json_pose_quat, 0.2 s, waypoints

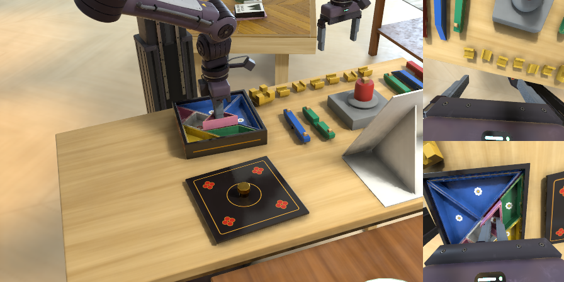R 299 -8 845, 0 0 -100, 97 -23 0, 11. L 204 449 903, 0 0 -100, 0 -100 0, 110. Base. Camera 1267 -450 1557, -74 32 -60, 44 90 -7
{"right": {"position": [0.299, -0.008, 0.845], "rotation": [0.001, -0.785, -0.620, 0.000], "gripper": 0.011}, "left": {"position": [0.204, 0.449, 0.903], "rotation": [0.001, 1.000, 0.000, -0.001], "gripper": 0.110}, "base": [0.000, 0.000, 0.000]}

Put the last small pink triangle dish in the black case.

{"right": {"position": [0.299, -0.008, 0.841], "gripper": 0.013}, "left": {"position": [0.204, 0.450, 0.903]}}
